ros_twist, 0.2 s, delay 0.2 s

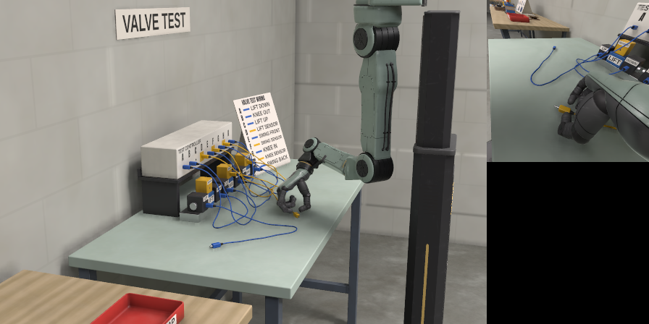R 341 -55 10, -26 34 -90, 79 61 0, 11, tips 22 35 129, 23 78 131, 8 53 89, -14 49 79. Base. Camera -183 2071 748, 31 -92 -24, -95 -32 -1

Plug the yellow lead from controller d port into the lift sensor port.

twist: {linear: {x: 0.001, y: 0.001, z: -0.026}, angular: {x: 0.00, y: 0.00, z: 0.00}}
gripper: {position: 0.011}
thumb: {thumb_x: 0.000, thumb_y: 0.000, thumb_z: 0.000}
index: {index_x: 0.000, index_y: 0.000, index_z: 0.000}
middle: {middle_x: 0.000, middle_y: 0.000, middle_z: 0.000}
ring: {ring_x: 0.000, ring_y: 0.000, ring_z: 0.000}
cmd_vel: {linear: {x: 0.000, y: 0.000}, angular: {z: 0.00}}
